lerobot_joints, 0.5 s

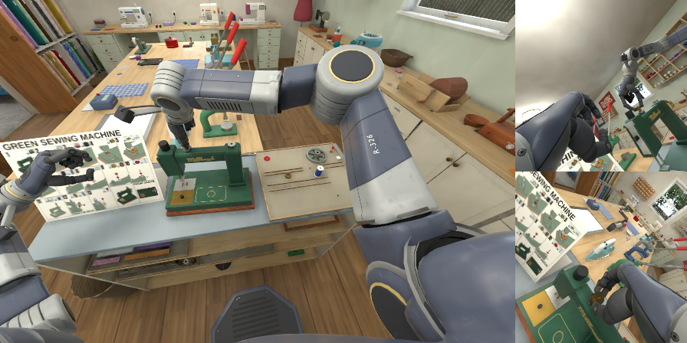R joints -5 111 -103 65 84 -64 55, 567 131 270, 0 0 -100, 94 34 0, 17, tips 15 29 124, 24 60 125, 5 61 125, -10 43 56, -22 42 51. L joints 63 48 -30 59 126 -93 -76, 515 365 272, 46 -79 -41, -23 34 -91, 12, tips 17 -28 106, 17 -66 108, 6 -43 74, -10 -40 66, -21 -39 59. Torso joints 647. Base. Head -11 50. Camera 110 -12 624, 63 -13 -76, -20 -98 0
{"right_j1.pos": -4.6, "right_j2.pos": 110.6, "right_j3.pos": -102.6, "right_j4.pos": 64.9, "right_j5.pos": 84.3, "right_j6.pos": -63.6, "right_j7.pos": 54.7, "right_grip.pos": 17, "right_thumb_x.pos": 14.8, "right_thumb_y.pos": 28.9, "right_thumb_z.pos": 123.8, "right_index_x.pos": 23.6, "right_index_y.pos": 60.3, "right_index_z.pos": 124.8, "right_middle_x.pos": 4.9, "right_middle_y.pos": 60.8, "right_middle_z.pos": 124.7, "right_ring_x.pos": -10.5, "right_ring_y.pos": 43.2, "right_ring_z.pos": 55.7, "right_little_x.pos": -22.0, "right_little_y.pos": 41.5, "right_little_z.pos": 50.7, "left_j1.pos": 62.9, "left_j2.pos": 48.3, "left_j3.pos": -30.2, "left_j4.pos": 58.8, "left_j5.pos": 126.4, "left_j6.pos": -92.8, "left_j7.pos": -75.9, "left_grip.pos": 12, "left_thumb_x.pos": 17.4, "left_thumb_y.pos": -27.8, "left_thumb_z.pos": 106.1, "left_index_x.pos": 17.5, "left_index_y.pos": -65.9, "left_index_z.pos": 107.8, "left_middle_x.pos": 6.4, "left_middle_y.pos": -43.4, "left_middle_z.pos": 73.8, "left_ring_x.pos": -9.8, "left_ring_y.pos": -40.4, "left_ring_z.pos": 66.2, "left_little_x.pos": -21.4, "left_little_y.pos": -39.3, "left_little_z.pos": 59.2, "t1.pos": 647.1, "forward.pos": 0.0, "left.pos": 0.0, "turn_left.pos": 0.0, "pan.pos": -11.4, "tilt.pos": 49.8}

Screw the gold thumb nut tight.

{"right_j1.pos": -6.3, "right_j2.pos": 110.9, "right_j3.pos": -103.7, "right_j4.pos": 64.0, "right_j5.pos": 83.2, "right_j6.pos": -66.2, "right_j7.pos": 59.9, "right_grip.pos": 2, "right_thumb_x.pos": 17.6, "right_thumb_y.pos": 55.4, "right_thumb_z.pos": 114.0, "right_index_x.pos": 21.3, "right_index_y.pos": 48.1, "right_index_z.pos": 120.8, "right_middle_x.pos": 5.1, "right_middle_y.pos": 47.9, "right_middle_z.pos": 118.8, "right_ring_x.pos": -10.7, "right_ring_y.pos": 43.4, "right_ring_z.pos": 55.5, "right_little_x.pos": -21.6, "right_little_y.pos": 41.5, "right_little_z.pos": 50.6, "left_j1.pos": 63.0, "left_j2.pos": 48.3, "left_j3.pos": -30.2, "left_j4.pos": 58.9, "left_j5.pos": 126.4, "left_j6.pos": -92.8, "left_j7.pos": -75.9, "left_grip.pos": 12, "left_thumb_x.pos": 17.0, "left_thumb_y.pos": -27.7, "left_thumb_z.pos": 106.0, "left_index_x.pos": 17.5, "left_index_y.pos": -65.8, "left_index_z.pos": 107.8, "left_middle_x.pos": 6.3, "left_middle_y.pos": -43.9, "left_middle_z.pos": 73.1, "left_ring_x.pos": -9.8, "left_ring_y.pos": -40.4, "left_ring_z.pos": 66.3, "left_little_x.pos": -21.2, "left_little_y.pos": -39.3, "left_little_z.pos": 58.6, "t1.pos": 647.1, "forward.pos": 0.0, "left.pos": 0.0, "turn_left.pos": 0.0, "pan.pos": -11.4, "tilt.pos": 49.8}
